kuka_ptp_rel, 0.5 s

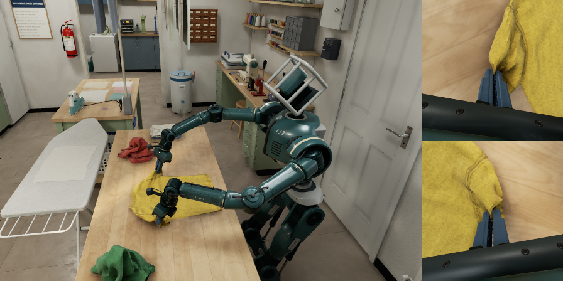R joints 89 23 -106 51 100 -56 -5, 680 -189 924, 32 15 -93, 52 -86 4, 5. L joints 69 23 -58 52 64 -74 -16, 675 199 921, 31 -19 -93, -60 -80 -4, 3. Torso joints 420. Base. Camera 639 1154 1790, -16 -88 -46, -99 17 2

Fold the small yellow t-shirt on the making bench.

R: PTP_REL {A1 -0.75, A2 0.82, A3 0.04, A4 0.01, A5 -4.37, A6 5.41, A7 -10.33}
R: GRIP(6.0)
L: PTP_REL {A1 0.14, A2 -0.28, A3 -1.28, A4 -0.98, A5 -2.85, A6 6.15, A7 -9.11}
L: GRIP(0.0)
